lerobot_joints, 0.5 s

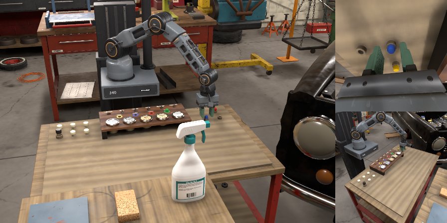R joints -47 53 82 0 44 44, 427 388 48, 0 0 -100, 5 -100 0, 35. Torso joints 528. Base. Camera 1925 -62 845, -88 15 -45, 17 98 0
{"j1.pos": -46.6, "j2.pos": 53.2, "j3.pos": 82.4, "j4.pos": -0.2, "j5.pos": 44.2, "j6.pos": 43.9, "grip.pos": 38, "t1.pos": 528.1, "forward.pos": 0.0, "left.pos": 0.0, "turn_left.pos": 0.0}

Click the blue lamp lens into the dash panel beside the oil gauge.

{"j1.pos": -46.6, "j2.pos": 54.2, "j3.pos": 82.1, "j4.pos": -0.2, "j5.pos": 43.4, "j6.pos": 43.9, "grip.pos": 7, "t1.pos": 528.1, "forward.pos": 0.0, "left.pos": 0.0, "turn_left.pos": 0.0}
